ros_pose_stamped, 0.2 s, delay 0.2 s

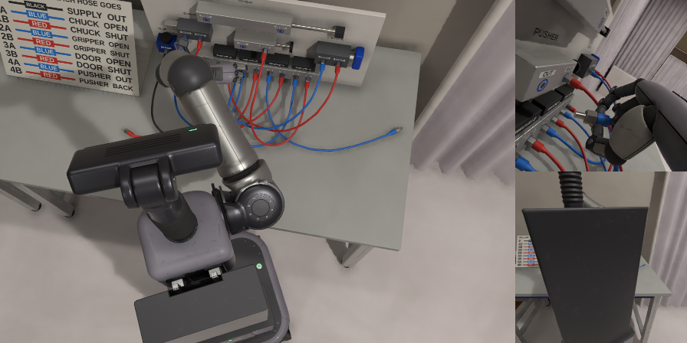R 477 -232 970, 18 -54 -82, -42 -80 43, 2, tips 11 27 90, 18 46 92, 6 38 52, -8 36 46. Base. Camera -205 -97 2281, 29 -7 -95, -29 -96 -2
pose: {position: {x: 0.4768, y: -0.2315, z: 0.9698}, orientation: {x: 0.937, y: -0.185, z: 0.145, w: 0.260}}
gripper: {position: 0.0019}
thumb: {thumb_x: 0.0111, thumb_y: 0.0272, thumb_z: 0.0898}
index: {index_x: 0.0178, index_y: 0.0457, index_z: 0.0921}
middle: {middle_x: 0.0057, middle_y: 0.0379, middle_z: 0.0524}
ring: {ring_x: -0.0084, ring_y: 0.0359, ring_z: 0.0464}
base: {forward: 0.0000, left: 0.0000, turn_left: 0.000}

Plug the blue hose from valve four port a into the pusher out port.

pose: {position: {x: 0.4881, y: -0.2412, z: 0.9690}, orientation: {x: 0.922, y: -0.219, z: 0.150, w: 0.282}}
gripper: {position: 0.0000}
thumb: {thumb_x: 0.0130, thumb_y: 0.0343, thumb_z: 0.0867}
index: {index_x: 0.0171, index_y: 0.0384, index_z: 0.0876}
middle: {middle_x: 0.0057, middle_y: 0.0379, middle_z: 0.0523}
ring: {ring_x: -0.0084, ring_y: 0.0360, ring_z: 0.0463}
base: {forward: 0.0001, left: 0.0001, turn_left: 0.000}
